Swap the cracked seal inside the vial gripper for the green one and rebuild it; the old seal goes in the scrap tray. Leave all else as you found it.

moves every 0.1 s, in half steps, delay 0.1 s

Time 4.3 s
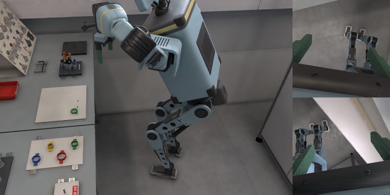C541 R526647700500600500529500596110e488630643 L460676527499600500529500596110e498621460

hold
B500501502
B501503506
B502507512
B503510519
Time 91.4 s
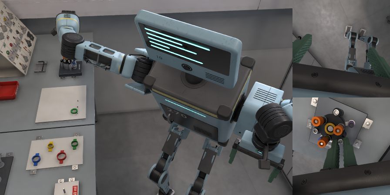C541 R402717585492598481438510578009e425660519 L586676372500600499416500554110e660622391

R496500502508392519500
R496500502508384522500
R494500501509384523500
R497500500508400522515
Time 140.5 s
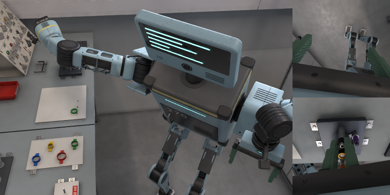C541 R391716576520598503477501597014e422663508 L586676372500600499416500554110e660621391

R499500504520592504500
R500500500513562503486
R501500498498496499500
R500500497485436496500
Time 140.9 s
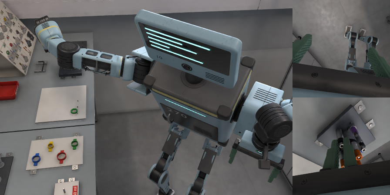C541 R391716576520598504532490594009e422666509 L586676372500600499416500554110e660621391

R501500496480410496500
R501500496480406496500
R501498496480404496500
R501498496481410498515
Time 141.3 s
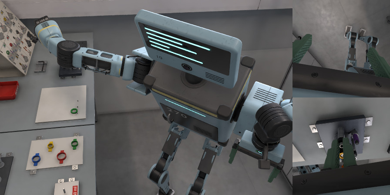C541 R391716576521598503467504594009e422664509 L586676372500600499416500554110e660621391

R503498497488444498505e501484498
R501500498
hold
R500500500503508500500
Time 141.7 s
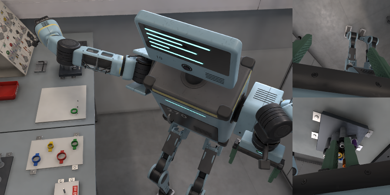C541 R391716575520598503437510577014e422661508 L586676372500600499416500554110e660622391

R499500502510548500500
R497500503517590504500
R499502507522610505500
R499502504523608503500
